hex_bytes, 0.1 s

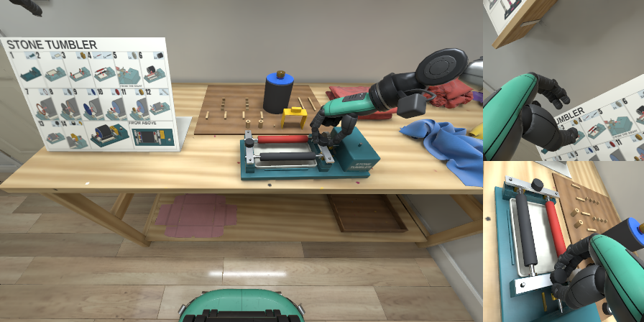R 223 294 326, -1 100 -1, -80 0 59, 16, tips 15 30 124, 24 62 125, 6 59 124, -10 40 61, -21 39 55. L -335 20 373, -9 87 48, 15 49 -86, 38, tips 15 -20 125, 24 -73 125, 6 -73 125, -10 -40 66, -21 -39 59. Base. Head 0 34. Camera 373, 0 76 65, 100 0 0

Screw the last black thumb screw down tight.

8047FC800800802A15FD98038117FA8008008008008008008018067E77F87FF7EA8008008008008008009B0800800800800800800800800800800800800800800800800800800800800
